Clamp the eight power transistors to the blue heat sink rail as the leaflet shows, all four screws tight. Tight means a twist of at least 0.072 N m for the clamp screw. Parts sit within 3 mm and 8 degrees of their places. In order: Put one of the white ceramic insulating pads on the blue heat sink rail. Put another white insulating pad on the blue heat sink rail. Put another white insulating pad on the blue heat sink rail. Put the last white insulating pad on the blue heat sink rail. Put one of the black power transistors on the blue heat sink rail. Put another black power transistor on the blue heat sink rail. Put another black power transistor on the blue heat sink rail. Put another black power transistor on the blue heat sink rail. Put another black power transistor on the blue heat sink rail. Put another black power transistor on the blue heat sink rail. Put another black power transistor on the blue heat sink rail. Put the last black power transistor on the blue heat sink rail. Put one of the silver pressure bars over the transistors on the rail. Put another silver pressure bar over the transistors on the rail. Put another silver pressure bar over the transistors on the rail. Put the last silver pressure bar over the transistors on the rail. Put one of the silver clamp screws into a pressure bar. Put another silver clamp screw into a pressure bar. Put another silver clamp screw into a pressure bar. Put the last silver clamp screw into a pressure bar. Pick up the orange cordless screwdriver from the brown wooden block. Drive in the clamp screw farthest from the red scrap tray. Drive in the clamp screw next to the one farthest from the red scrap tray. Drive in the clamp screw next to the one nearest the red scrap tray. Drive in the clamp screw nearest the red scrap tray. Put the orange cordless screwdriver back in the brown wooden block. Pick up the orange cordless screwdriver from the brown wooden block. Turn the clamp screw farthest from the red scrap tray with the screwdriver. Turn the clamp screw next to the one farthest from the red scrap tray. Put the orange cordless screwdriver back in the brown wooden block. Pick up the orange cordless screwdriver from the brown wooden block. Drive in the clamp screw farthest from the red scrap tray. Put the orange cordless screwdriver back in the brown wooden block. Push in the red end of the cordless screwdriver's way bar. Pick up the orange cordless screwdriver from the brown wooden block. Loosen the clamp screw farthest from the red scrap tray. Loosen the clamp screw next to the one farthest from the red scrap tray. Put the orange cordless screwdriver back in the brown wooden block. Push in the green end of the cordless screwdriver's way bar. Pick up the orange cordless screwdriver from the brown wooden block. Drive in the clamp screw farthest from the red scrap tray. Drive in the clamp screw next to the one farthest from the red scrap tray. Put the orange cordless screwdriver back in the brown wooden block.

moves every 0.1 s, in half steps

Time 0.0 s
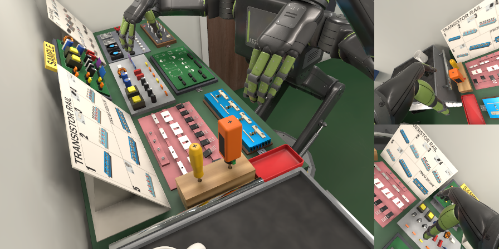C542 R454597458500600500423500436096t515488623i521606624m504606625r487607622l472604602e451594531 L531577362500600500577500564096t515512623i521394624m504394625r487393622l472396602e598585364

R501498502 L501498502
hold
R502500499499500498500
R506502495497498495500
R511504493497498491500e500502500
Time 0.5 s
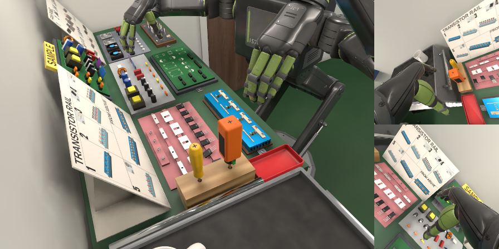C542 R455597457503600499424501435096t515488623i521606624m504606625r487607622l472604602e451594531 L531577362500600500577500564096t515512623i521394624m504394625r487393622l472396602e598585364

R516504490494498486500e501498504
R519506487493498483500e500502508
R522508484490496478500e500506506
R527508481490496472500e500506506
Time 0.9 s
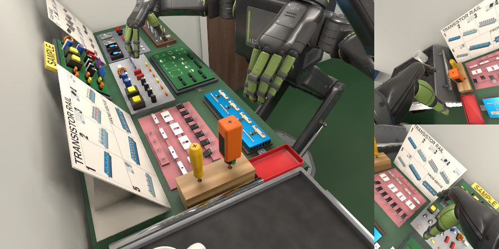C542 R460599453518598493426509433096t515488623i521606624m504606625r487607622l472604602e451594532 L531577362500600500577500564096t515512623i521394624m504394625r487393622l472396602e597585364

R530506478489498467500e500504506
R534502477486500464500e500508506
R539498476486500458500e500510506
R541494475483502451500e501510511
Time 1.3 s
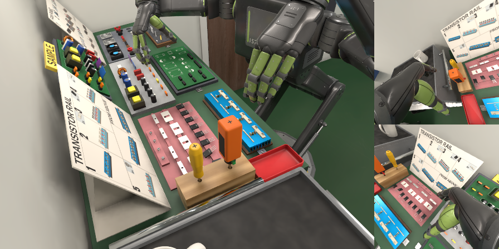C542 R468599447546587484431523431096t515488623i521606624m504606625r487607622l472604602e451596533 L531577362500600500577500564096t515512623i521394624m504394625r487393622l472396602e598585364

R542486473483504447500e500506513 Le500502500
R540476472482506442500e502508509
R535464473482510436500e500510513
R529456473484514430500e500510513
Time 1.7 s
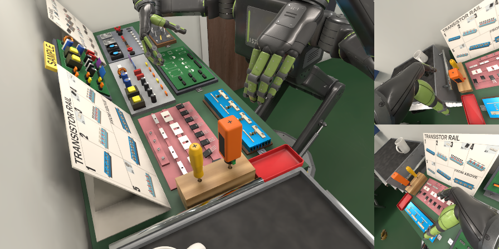C542 R478592440578555470443544431096t515488623i521606624m504606625r487607622l472604602e451597535 L531576362500600500577500564096t515512623i521394624m504394625r487393622l472396602e598585364

R519446472483516424500e500508513
R504434472485518418500e502512515
R485424474487522412500e502508515
R463420476488526409500e502508520
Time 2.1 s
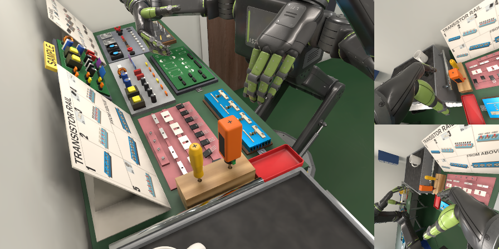C542 R477575433589496454468566432096t515488623i521606624m504606625r487607622l472604602e451599538 L531577362500600500577500564096t515512623i521394624m504394625r487393622l472396602e598585364

R437422479489528405500e503514518
R411424484489530398500e503512518
R386434489490532395500e504512520
R370450496490532395500e504514516
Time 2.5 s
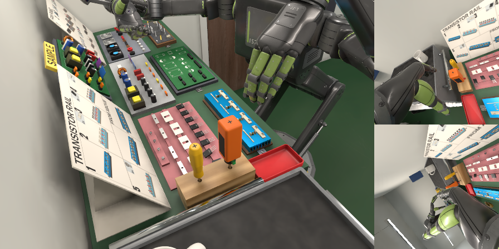C542 R454557429547435440506570429096t515488623i521606624m504606625r487607622l472604602e452601542 L531576362500600500577500564096t515512623i521394624m504394625r487393622l472396602e597585364

R366466501490528397500e503512511
R377488505492522403500e502514507
R401498503491516412500e501510502
R432510496492508422500e501510498
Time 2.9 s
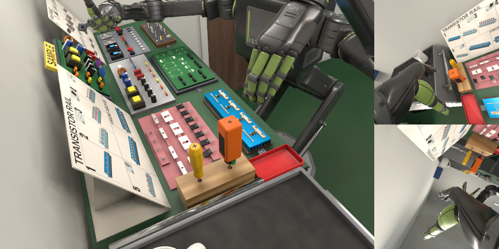C542 R427555429484420443539548422096t515488623i521606624m504606625r487607622l472604602e452604543 L531576362500600500577500564096t515512623i521394624m504394625r487393622l472396602e598585364

R461516490493502433500e499504496
R478524483496498436500e498508491
R488530478500496439500e498508487
R494542473504494439500e498506487
